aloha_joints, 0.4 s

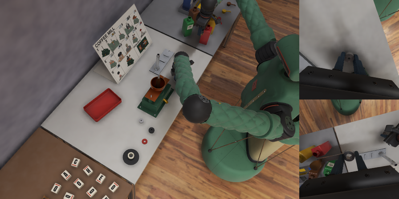R joints 116 67 -84 130 -62 106 -90, 509 -303 242, 0 0 -100, 38 93 0, 34. L joints 122 16 -119 116 112 -61 108, 605 -81 17, 0 0 -100, -39 92 0, 26. Torso joints 480. Camera 691 897 1384, 4 -51 -86, -99 -15 4
[2.135, 0.283, -2.084, 2.018, 1.962, -1.069, 1.891, 0.24, 2.033, 1.172, -1.465, 2.272, -1.084, 1.846, -1.579, 0.31, 0.480]

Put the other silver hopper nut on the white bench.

[2.138, 0.281, -2.086, 2.022, 1.955, -1.068, 1.898, 0.42, 2.033, 1.171, -1.465, 2.271, -1.084, 1.848, -1.579, 0.00, 0.480]
